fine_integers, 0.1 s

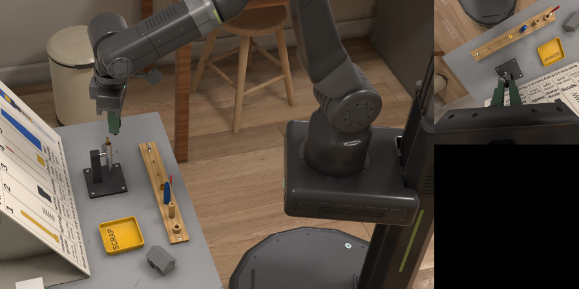R 551 118 968, 1 0 -100, 1 100 0, 9. Camera 308 1238 1991, 2 -73 -69, -100 -7 5
55110,11814,96796,172,31364,-30,944

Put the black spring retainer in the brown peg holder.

51458,11184,94406,3410,31201,-49,44
